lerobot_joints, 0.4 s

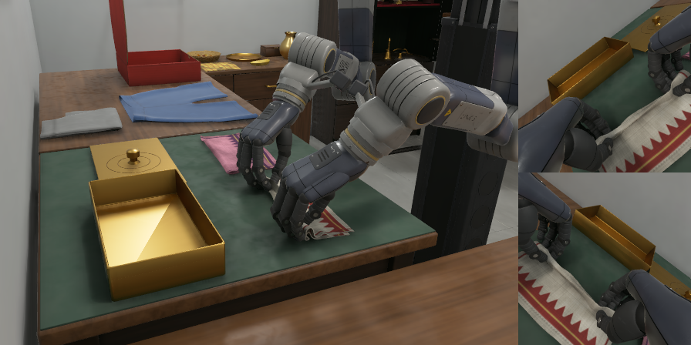R joints -67 9 32 99 -16 -69 32, 431 35 15, 1 16 -99, 100 9 2, 1, tips 16 44 121, 21 58 124, 4 62 124, -12 60 122, -28 62 109. L joints 9 4 0 103 24 -75 -24, 457 173 15, -3 -16 -99, -95 31 -2, 1, tips 17 -44 120, 21 -58 124, 4 -62 124, -13 -60 121, -28 -62 110. Torso joints 571. Base. Camera 804 659 359, -45 -80 -41, -88 48 1
{"right_j1.pos": -67.0, "right_j2.pos": 8.6, "right_j3.pos": 31.9, "right_j4.pos": 98.9, "right_j5.pos": -16.5, "right_j6.pos": -68.7, "right_j7.pos": 32.0, "right_grip.pos": 1, "right_thumb_x.pos": 16.5, "right_thumb_y.pos": 43.7, "right_thumb_z.pos": 120.6, "right_index_x.pos": 20.8, "right_index_y.pos": 57.6, "right_index_z.pos": 124.0, "right_middle_x.pos": 3.7, "right_middle_y.pos": 62.2, "right_middle_z.pos": 124.1, "right_ring_x.pos": -12.3, "right_ring_y.pos": 59.9, "right_ring_z.pos": 121.5, "right_little_x.pos": -27.9, "right_little_y.pos": 62.2, "right_little_z.pos": 108.8, "left_j1.pos": 9.4, "left_j2.pos": 3.8, "left_j3.pos": -0.3, "left_j4.pos": 102.6, "left_j5.pos": 24.2, "left_j6.pos": -75.4, "left_j7.pos": -23.9, "left_grip.pos": 1, "left_thumb_x.pos": 16.5, "left_thumb_y.pos": -43.6, "left_thumb_z.pos": 120.3, "left_index_x.pos": 20.6, "left_index_y.pos": -57.8, "left_index_z.pos": 123.9, "left_middle_x.pos": 4.0, "left_middle_y.pos": -62.1, "left_middle_z.pos": 123.8, "left_ring_x.pos": -12.7, "left_ring_y.pos": -59.9, "left_ring_z.pos": 121.2, "left_little_x.pos": -27.9, "left_little_y.pos": -62.3, "left_little_z.pos": 109.7, "t1.pos": 571.4, "forward.pos": 0.0, "left.pos": 0.0, "turn_left.pos": 0.0}

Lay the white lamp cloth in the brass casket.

{"right_j1.pos": -67.6, "right_j2.pos": 7.4, "right_j3.pos": 31.5, "right_j4.pos": 99.9, "right_j5.pos": -16.4, "right_j6.pos": -69.2, "right_j7.pos": 33.2, "right_grip.pos": 0, "right_thumb_x.pos": 17.5, "right_thumb_y.pos": 52.2, "right_thumb_z.pos": 117.5, "right_index_x.pos": 20.1, "right_index_y.pos": 50.1, "right_index_z.pos": 121.2, "right_middle_x.pos": 4.3, "right_middle_y.pos": 56.5, "right_middle_z.pos": 122.8, "right_ring_x.pos": -12.3, "right_ring_y.pos": 56.5, "right_ring_z.pos": 121.6, "right_little_x.pos": -27.0, "right_little_y.pos": 58.7, "right_little_z.pos": 109.0, "left_j1.pos": 9.7, "left_j2.pos": 2.5, "left_j3.pos": 0.0, "left_j4.pos": 103.8, "left_j5.pos": 24.5, "left_j6.pos": -75.8, "left_j7.pos": -24.4, "left_grip.pos": 0, "left_thumb_x.pos": 17.6, "left_thumb_y.pos": -52.8, "left_thumb_z.pos": 117.3, "left_index_x.pos": 20.5, "left_index_y.pos": -51.1, "left_index_z.pos": 122.0, "left_middle_x.pos": 4.0, "left_middle_y.pos": -57.0, "left_middle_z.pos": 123.4, "left_ring_x.pos": -12.6, "left_ring_y.pos": -57.4, "left_ring_z.pos": 121.2, "left_little_x.pos": -28.0, "left_little_y.pos": -59.3, "left_little_z.pos": 109.7, "t1.pos": 571.4, "forward.pos": 0.0, "left.pos": -0.1, "turn_left.pos": 0.0}
